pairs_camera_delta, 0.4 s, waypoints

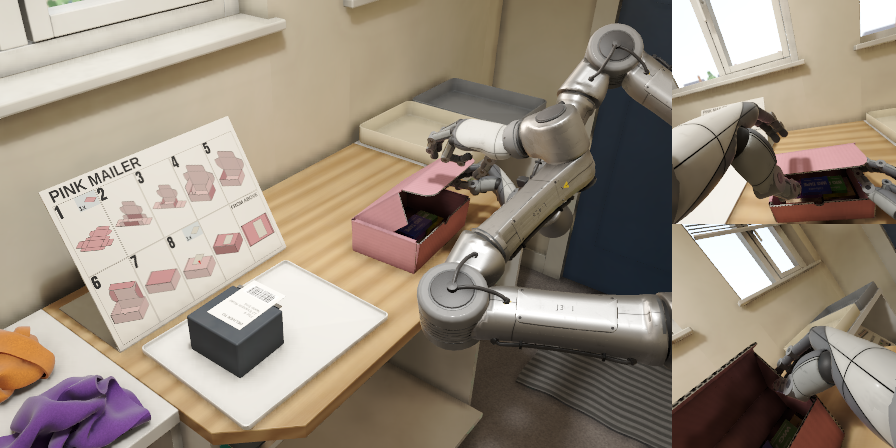R 255 -96 1469, -95 3 32, 22 -67 71, 0, tips 17 43 135, 26 61 136, 6 57 134, -11 46 61. L 232 -120 1265, -19 44 88, 88 47 -5, 71, tips 11 -7 134, 25 -95 135, 7 -95 135, -11 -44 71. Base. Camera 1591, 0 -85 -52

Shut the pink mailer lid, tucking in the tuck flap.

R: position x=+0 y=+0 z=+0 rotation rx=+0.1 ry=-0.1 rz=-0.1 thumb thumb_x=+1 thumb_y=+7 thumb_z=-2 index index_x=-2 index_y=-10 index_z=-4 middle middle_x=+0 middle_y=-1 middle_z=-1 ring ring_x=+0 ring_y=+0 ring_z=+0 | L: position x=-14 y=-32 z=+52 rotation rx=-17.4 ry=+6.8 rz=+6.5 grip=+1 thumb thumb_x=+0 thumb_y=+0 thumb_z=+0 index index_x=+0 index_y=+0 index_z=+0 middle middle_x=+0 middle_y=+0 middle_z=+0 ring ring_x=+0 ring_y=+0 ring_z=+0 | base forward=+0 left=+0 turn_left=+0.0
